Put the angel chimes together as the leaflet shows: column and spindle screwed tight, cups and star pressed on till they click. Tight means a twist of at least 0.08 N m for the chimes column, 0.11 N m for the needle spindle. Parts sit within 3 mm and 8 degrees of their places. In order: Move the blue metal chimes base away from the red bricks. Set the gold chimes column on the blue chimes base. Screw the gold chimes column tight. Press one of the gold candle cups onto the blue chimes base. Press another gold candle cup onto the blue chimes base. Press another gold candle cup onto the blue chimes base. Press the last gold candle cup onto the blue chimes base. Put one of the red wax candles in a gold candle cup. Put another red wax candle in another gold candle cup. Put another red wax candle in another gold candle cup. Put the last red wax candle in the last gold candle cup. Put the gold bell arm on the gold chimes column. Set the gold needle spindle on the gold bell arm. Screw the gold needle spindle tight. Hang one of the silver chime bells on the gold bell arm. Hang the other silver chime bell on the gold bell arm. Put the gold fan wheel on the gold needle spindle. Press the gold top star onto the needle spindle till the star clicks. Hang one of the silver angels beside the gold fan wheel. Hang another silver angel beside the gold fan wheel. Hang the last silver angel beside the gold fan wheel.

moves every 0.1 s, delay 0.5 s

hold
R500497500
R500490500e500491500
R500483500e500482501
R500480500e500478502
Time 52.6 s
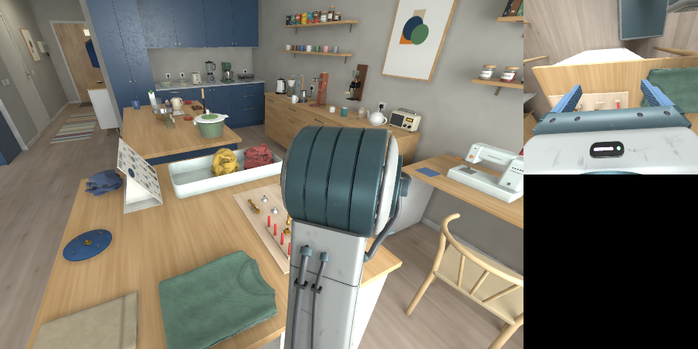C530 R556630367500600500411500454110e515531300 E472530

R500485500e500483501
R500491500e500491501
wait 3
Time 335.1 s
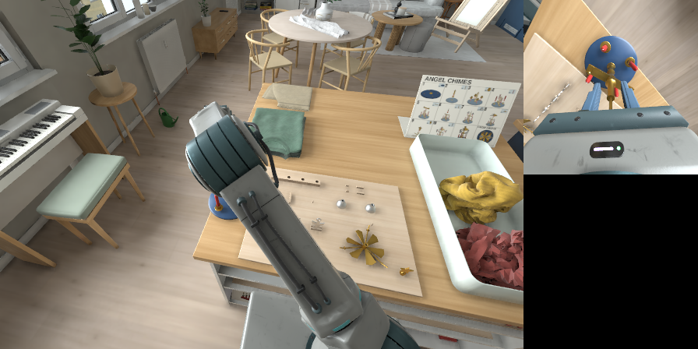C548 R465657391499600499436500577036e484562313 E510548

R501504500489492511500
R501503500492493508500
R500502500495495505500
hold
R501500500499500501500
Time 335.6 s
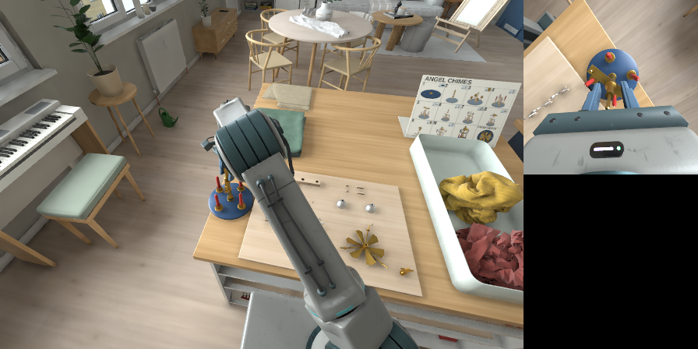C548 R465660390483596479425501567036e492566323 E510548

hold
R501500500
hold
hold
hold
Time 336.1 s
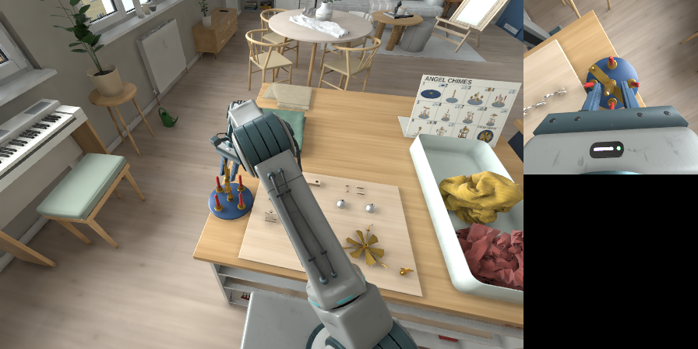C548 R465661390476592468419500559036e497572331 E510548

hold
hold
R500501499
R499503499500500500464
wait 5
R500501500500504500500
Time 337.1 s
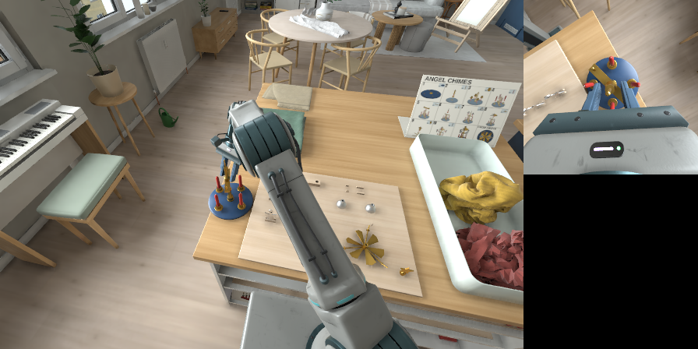C548 R465662390476591467420500560030e497572331 E510548

R500501500500509500500e497496496
R500501500500511500500
R500501500500512499500
R500501500500512499500
R500500500500511500500
R500500500500507500500
hold
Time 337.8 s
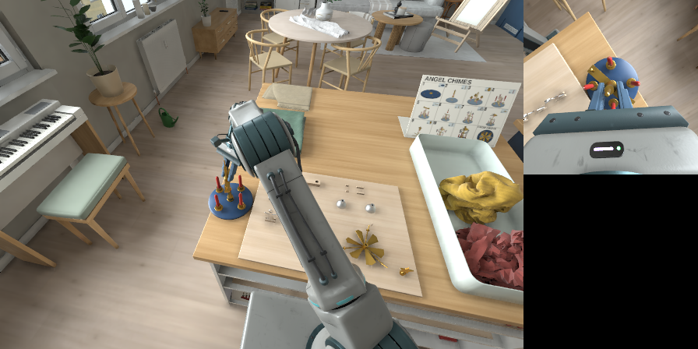C548 R465662390473591469424500565021e497571331 E510548

hold
R501500500500506500500
R501500500500511500500
R500500500500512500500
R500500499499512500500
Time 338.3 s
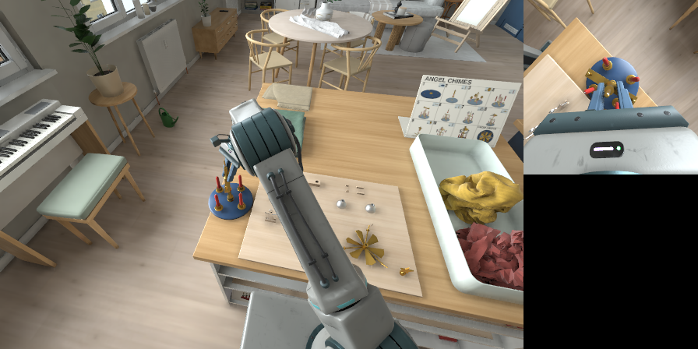C548 R465662390469591474436500577022e497568329 E510548

R501500500499512500500
R501500500500512499500
hold
R500500499500503500500
hold
